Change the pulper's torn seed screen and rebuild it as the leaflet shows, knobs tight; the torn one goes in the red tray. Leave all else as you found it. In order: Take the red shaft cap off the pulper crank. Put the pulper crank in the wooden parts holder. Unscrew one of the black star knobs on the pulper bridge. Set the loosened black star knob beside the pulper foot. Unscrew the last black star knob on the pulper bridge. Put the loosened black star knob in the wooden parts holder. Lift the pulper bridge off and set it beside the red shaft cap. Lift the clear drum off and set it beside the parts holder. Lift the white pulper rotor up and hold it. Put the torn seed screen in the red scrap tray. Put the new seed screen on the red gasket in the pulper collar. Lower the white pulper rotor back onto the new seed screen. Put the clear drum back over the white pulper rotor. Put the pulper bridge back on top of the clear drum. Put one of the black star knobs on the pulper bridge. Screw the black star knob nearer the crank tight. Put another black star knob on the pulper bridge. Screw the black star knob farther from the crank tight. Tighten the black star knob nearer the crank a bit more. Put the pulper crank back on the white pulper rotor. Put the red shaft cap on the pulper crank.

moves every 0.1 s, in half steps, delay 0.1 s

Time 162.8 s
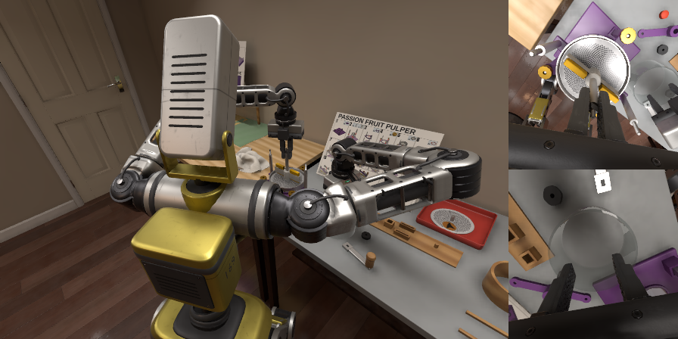C532 R553650417500600500411500454048e587579355 L512612440500600500594500466011e440555437

hold
L500502500500502500537
L500500500
hold
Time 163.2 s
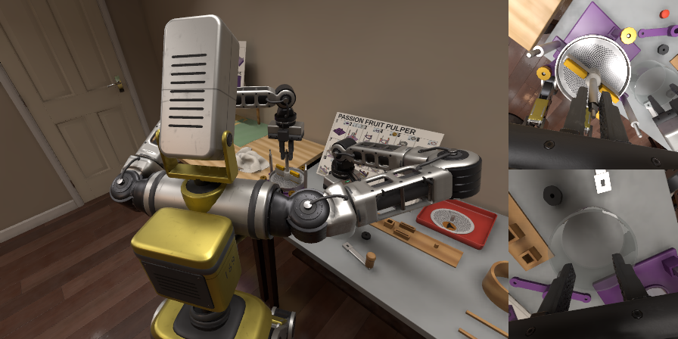C532 R553650417500600500411500454048e587579355 L512613440500600500594500465016e440556437

hold
hold
hold
R500524500500500500524
R501548498
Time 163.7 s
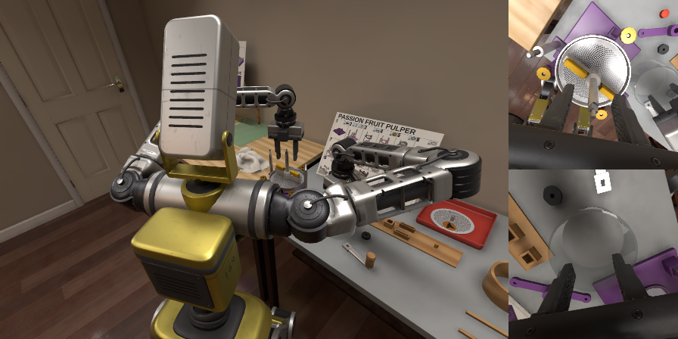C532 R553650417500600500411500454048e587579355 L512613440500600500594500465048e440556437

R501554498e503528508
R500542500
R500524500
R500508500
